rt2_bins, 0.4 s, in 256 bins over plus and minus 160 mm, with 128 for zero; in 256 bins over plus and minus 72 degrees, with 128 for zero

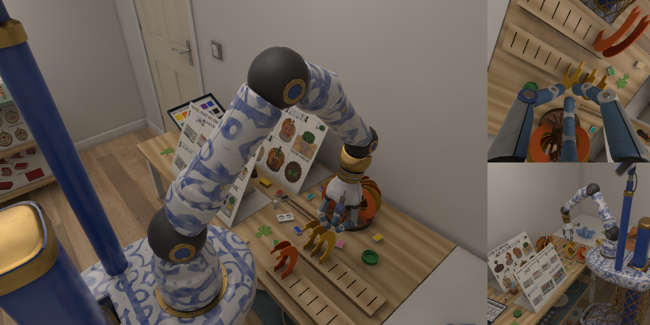R 452 -67 152, -21 0 -98, -1 100 0, 14, tips 0 -16 146, 13 7 146, -13 8 146. Base. Camera -58 -426 821, 44 67 -60, 80 -59 -6

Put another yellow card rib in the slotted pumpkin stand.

0 129 132 116 128 128 128 221 128 126 128 129 129 128 125 129 128 128 128 128
